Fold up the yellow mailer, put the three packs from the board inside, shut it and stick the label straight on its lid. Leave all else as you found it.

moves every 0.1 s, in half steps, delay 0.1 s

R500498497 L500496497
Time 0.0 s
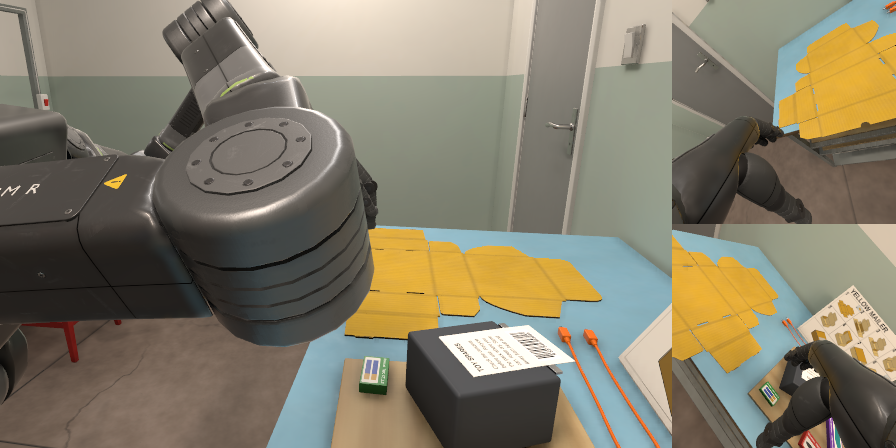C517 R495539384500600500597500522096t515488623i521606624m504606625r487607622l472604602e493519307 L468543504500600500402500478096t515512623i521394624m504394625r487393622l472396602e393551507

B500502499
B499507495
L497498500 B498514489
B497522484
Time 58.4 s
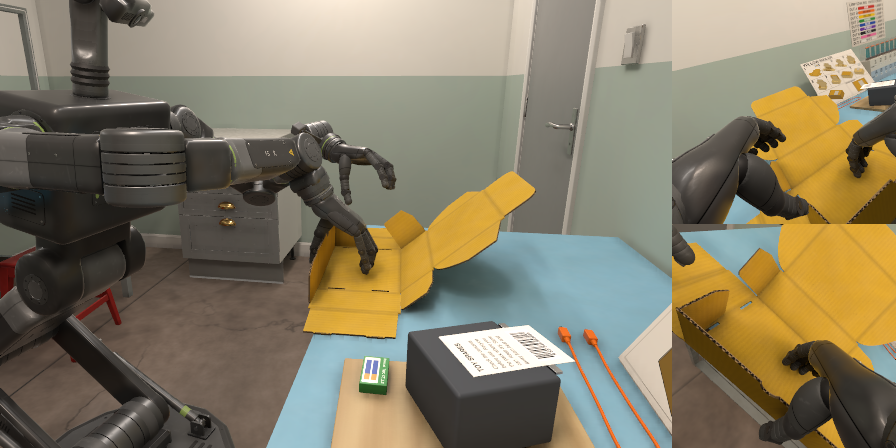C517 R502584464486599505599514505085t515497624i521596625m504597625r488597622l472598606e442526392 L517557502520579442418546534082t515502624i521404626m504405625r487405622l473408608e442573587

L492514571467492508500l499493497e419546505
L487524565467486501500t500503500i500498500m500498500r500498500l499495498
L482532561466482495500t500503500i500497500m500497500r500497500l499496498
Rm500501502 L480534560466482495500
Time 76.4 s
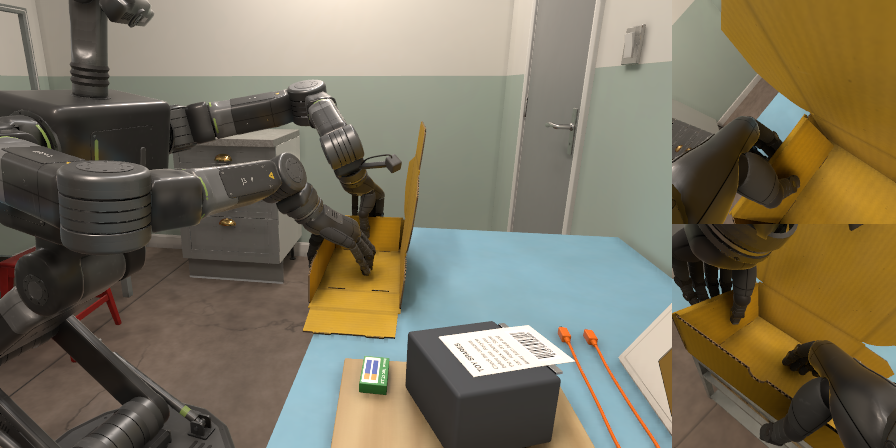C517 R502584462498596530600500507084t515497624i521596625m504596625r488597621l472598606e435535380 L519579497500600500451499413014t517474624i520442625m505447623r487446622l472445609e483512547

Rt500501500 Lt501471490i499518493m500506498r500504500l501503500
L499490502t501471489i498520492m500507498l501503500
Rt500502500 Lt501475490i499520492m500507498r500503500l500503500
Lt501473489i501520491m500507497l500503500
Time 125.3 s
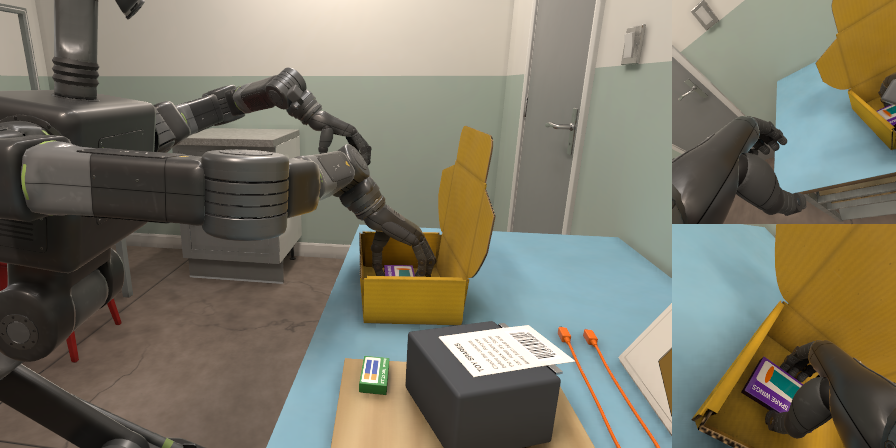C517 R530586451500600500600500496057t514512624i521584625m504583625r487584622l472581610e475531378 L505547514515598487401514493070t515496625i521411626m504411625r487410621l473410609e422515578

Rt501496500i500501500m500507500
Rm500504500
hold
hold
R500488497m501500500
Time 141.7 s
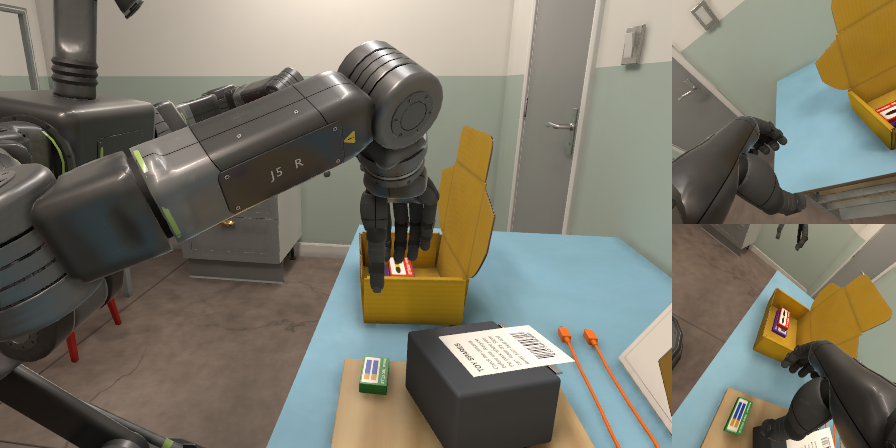C517 R514553377500600500523500597074t515502624i521591626m504591625r488592622l473593608e444529325 L505547514515598487401514493070t515496625i521411626m504411625r487410621l473410609e422515578

hold
hold
hold
hold
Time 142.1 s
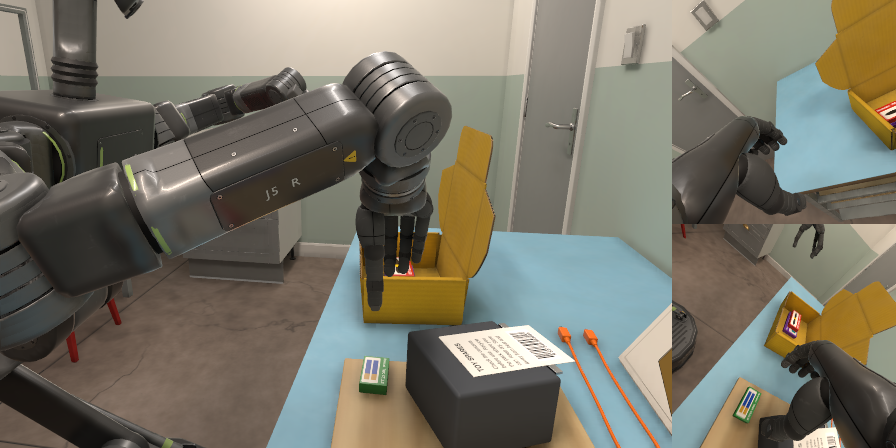C517 R513555373500600500515500599074t515502624i521591626m504591625r488592622l473593608e444530324 L505547514515598487401514493070t515496625i521411626m504411625r487410621l473410609e422515578

hold
R494536498498500499500
R491574496e484524488
R490596493e480530487
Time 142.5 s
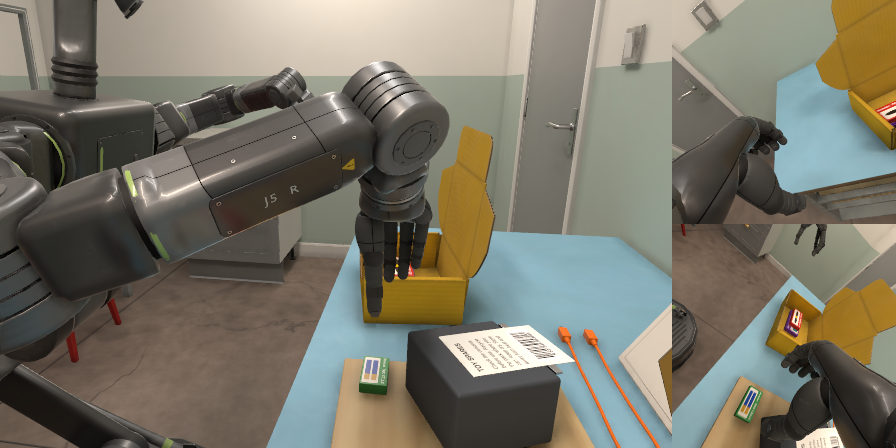C517 R513557373500600500515500599074t515502624i521591626m504591625r488592622l473593608e443531324 L505547514515598487401514493070t515496625i521411626m504411625r487410621l473410609e422515578

R494588495e484528491
R496580499
R497570500
R500552500
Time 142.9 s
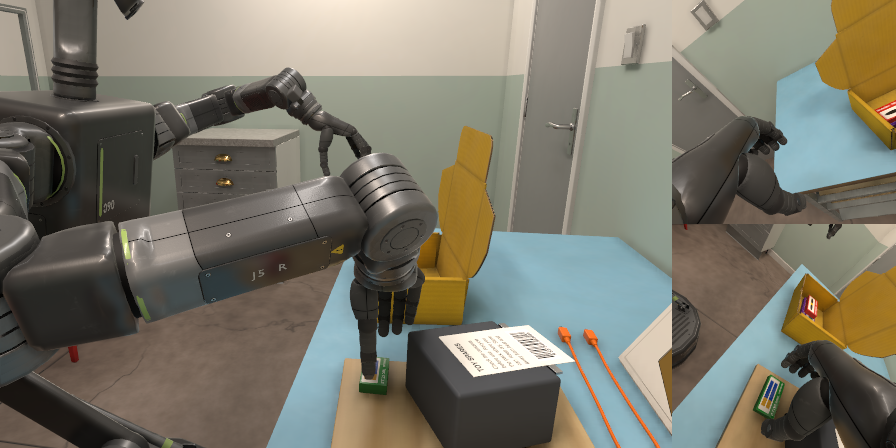C517 R511577372500600500515500599074t515502624i521591626m504591625r488592622l473593608e440536322 L505547514515598487401514493070t515496625i521411626m504411625r487410621l473410609e422515578

R500536500
R499518502
hold
hold
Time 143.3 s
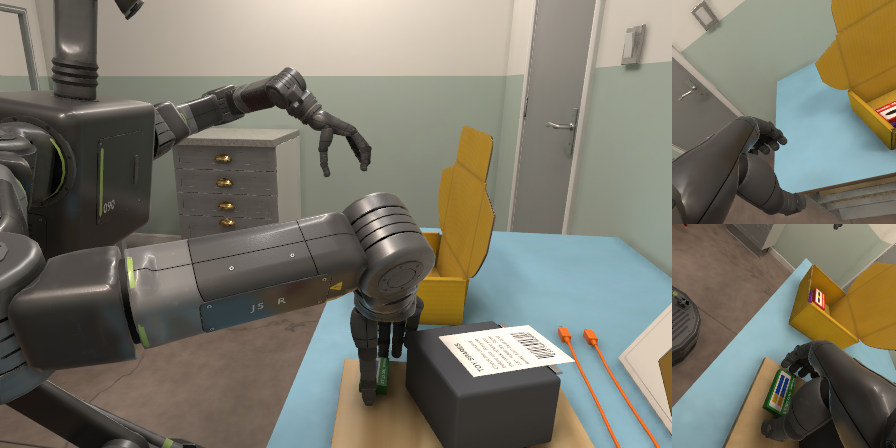C517 R512584372500600499515500599074t515502624i521591626m504591625r488592622l473593608e439540322 L505547514515598487401514493070t515496625i521411626m504411625r487410621l473410609e422515578

R498498499t500503500i500498500m500497500r500497500l500498501
Rt500509500i500492500m500492500r500491500l500492501
Rt500512500i500488500m500488500r500488500l500488501
Rt500512500i500489500m500500499r500488500l500489500
Rt500502500i500499500m500499499r500499500l500501500
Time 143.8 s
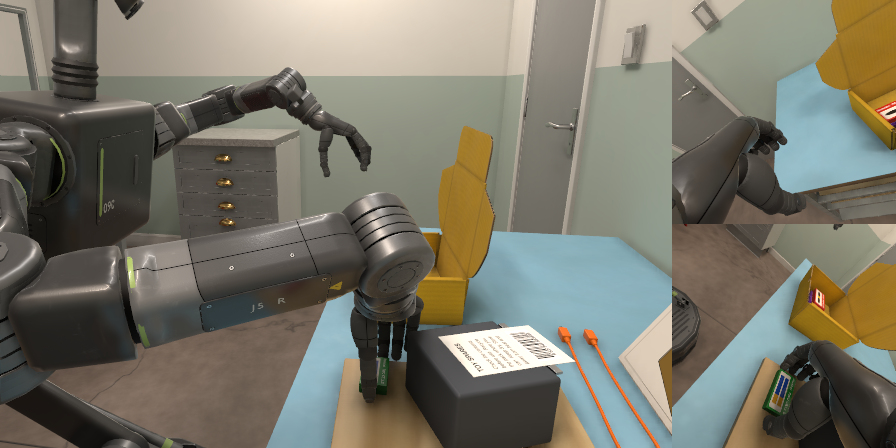C517 R512584373500600500515500599066t515507624i521586626m504590626r488586622l473586609e439540322 L505547514515598487401514493070t515496625i521411626m504411625r487410621l473410609e422515578

Rt501510499i500496499m500497499l500504500
R497496498t502519498i499490499m500494500
R498476499t502521497i499487499m500494500
R497452500t502524495i499481498m500491499r500499500l500499500
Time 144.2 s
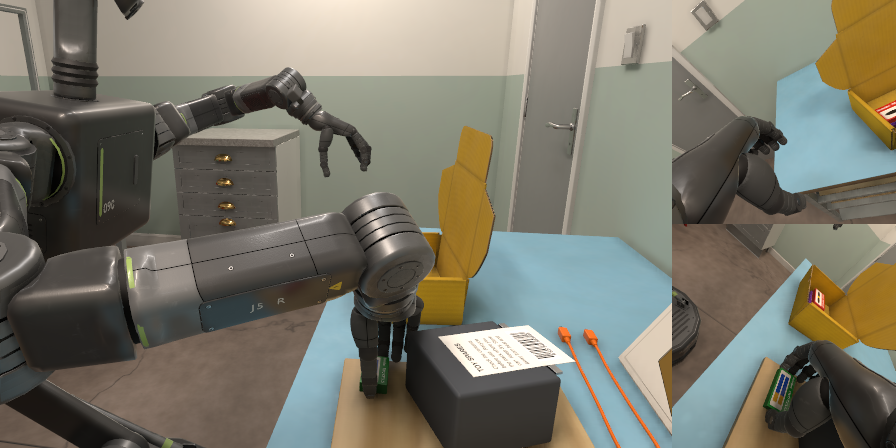C517 R512583372500600500515500599055t515515624i521584625m504586625r488582622l473584609e439540322 L505547514515598487401514493070t515496625i521411626m504411625r487410621l473410609e422515578

R500420500i500479498m500491499r500494500l500494500
R500400500e514462505
R499390504e517456508
R496396505t502525495i499481497m500493499e517458508
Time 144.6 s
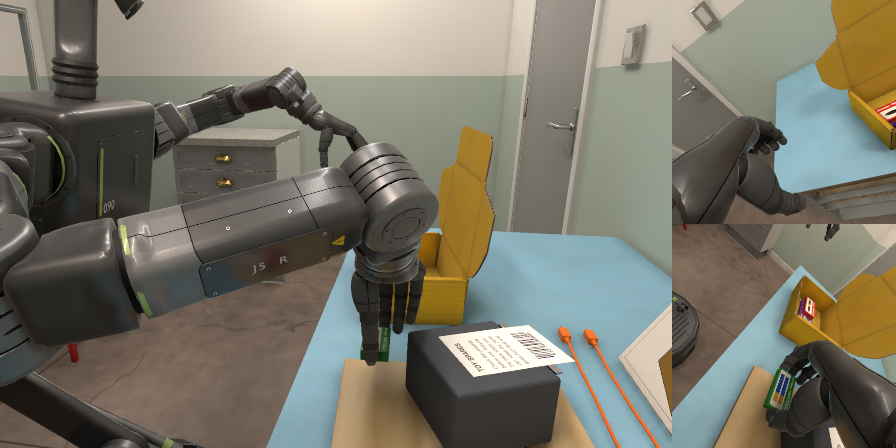C517 R512570372501600500515500599053t515515624i522582626m504584625r488577622l473579609e440535322 L505547514515598487401514493070t515496625i521411626m504411625r487410621l473410609e422515578

R495432504
R497470500
hold
hold
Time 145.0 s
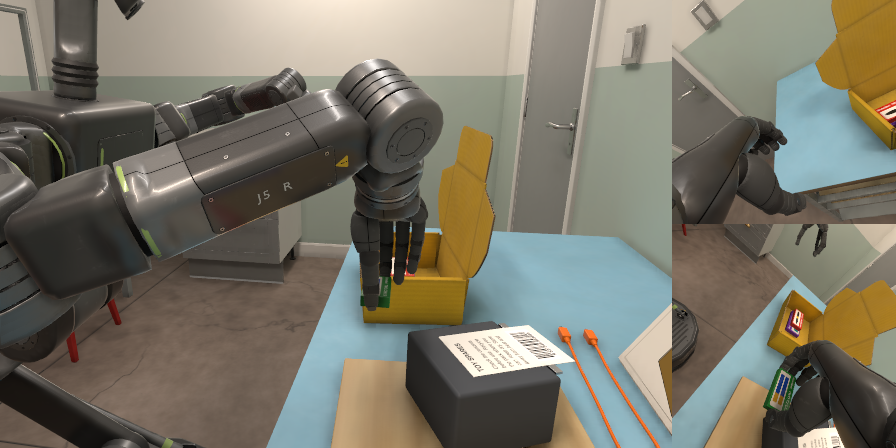C517 R511556373501600499515501599053t515515624i521582626m504583625r488576622l473579609e442530323 L505547514515598487401514493070t515496625i521411626m504411625r487410621l473410609e422515578

hold
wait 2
R499500502
hold
hold
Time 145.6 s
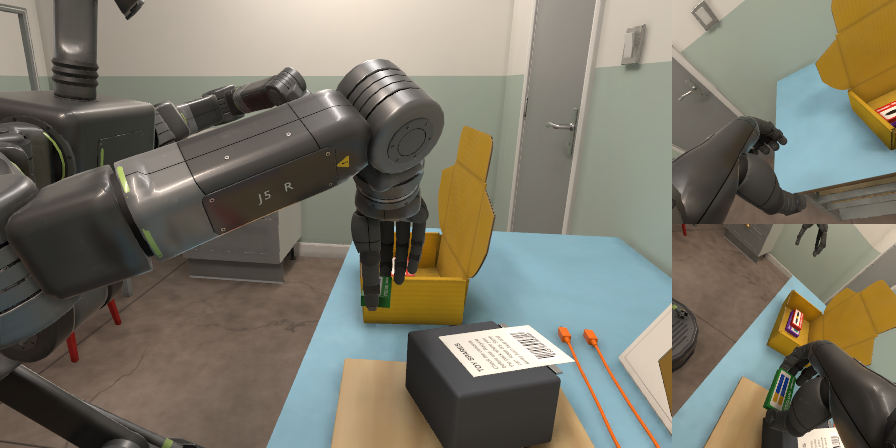C517 R512556373500600500515500599053t515515624i521582626m504583625r488576622l473579609e442530323 L505547514515598487401514493070t515496625i521411626m504411625r487410621l473410609e422515578

R497498500
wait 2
R507484518500516500500
R515472536500532500500
R518464546500540500500
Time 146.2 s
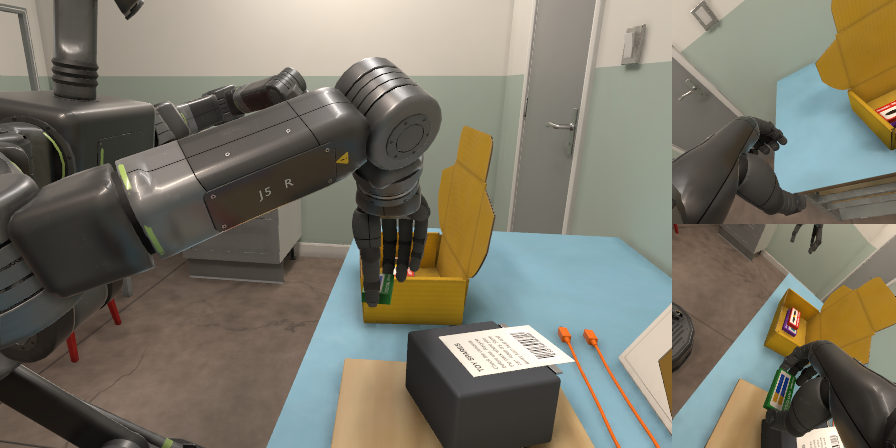C517 R513555375500600499522501598053t515515624i521582626m504583625r488576622l473579609e442530323 L505547514515598487401514493070t515496625i521411626m504411625r487410621l473410609e422515578

R518464546500542500500
R518464546500542500500
R520466547500542500500
R519468549501542498500
